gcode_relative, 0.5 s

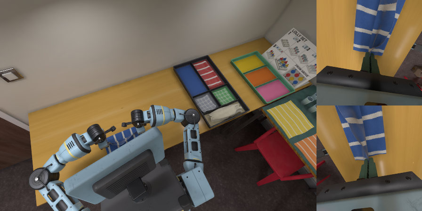R 482 -111 904, 0 0 -100, 100 0 0, 2. L 483 117 902, -1 0 -100, -100 0 1, 2. Base. Camera 122 -42 1943, 41 -22 -89, -40 -92 4

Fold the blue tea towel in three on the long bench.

T1 G91 G1 X23.8 Y1.6 Z-16.6 A0.0 B12.9 C0.1 S0.0
T2 G91 G1 X20.9 Y2.3 Z-16.5 A0.0 B12.2 C0.0 S0.0
